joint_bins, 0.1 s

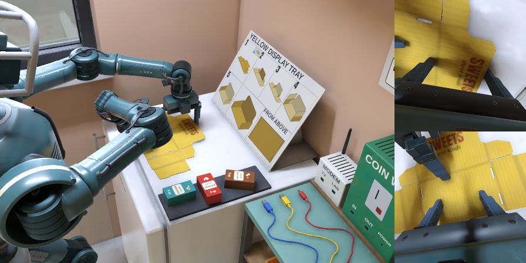R joints 94 -13 -109 82 -117 83 -67, 470 116 17, 56 -13 -82, -22 -97 0, 80. L joints 88 13 -96 51 -86 86 -63, 594 113 15, -4 1 -100, 98 -18 -4, 110. Torso joints 344. Base. Camera -17 -833 893, 46 63 -63, 81 -58 1

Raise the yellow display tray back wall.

128 128 128 128 128 128 128 185 130 130 129 133 129 130 130 255 128 128 128 128
